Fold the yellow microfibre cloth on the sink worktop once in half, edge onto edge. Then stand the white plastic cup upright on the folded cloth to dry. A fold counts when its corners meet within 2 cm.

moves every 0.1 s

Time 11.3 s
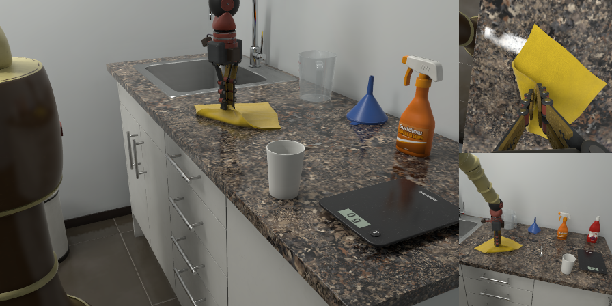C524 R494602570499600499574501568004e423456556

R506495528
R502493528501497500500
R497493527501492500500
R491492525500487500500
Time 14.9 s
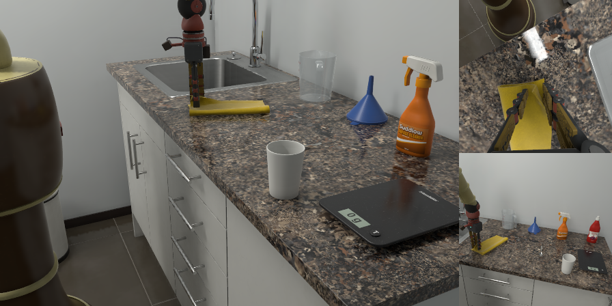C524 R471606595500600500500500600035e413452569

R494495517
R492496523
R491497523
R493499518
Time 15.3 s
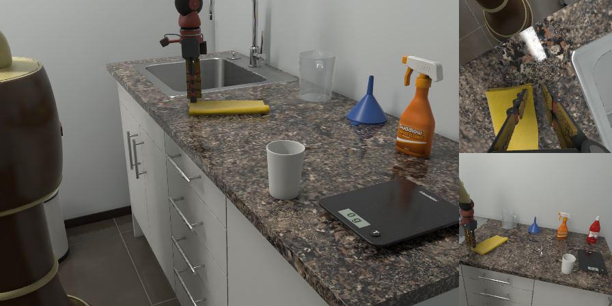C524 R468605604500600499500501600035e411452574

R496499512
R498501506
R500503502
R500503499
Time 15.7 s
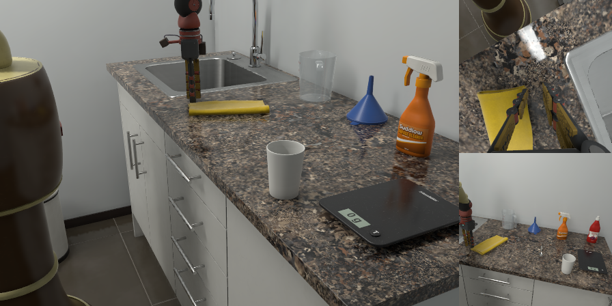C524 R468606608500600499500501600035e411453576

hold
R499493499
R499484499500500500540
R501472499500499500540
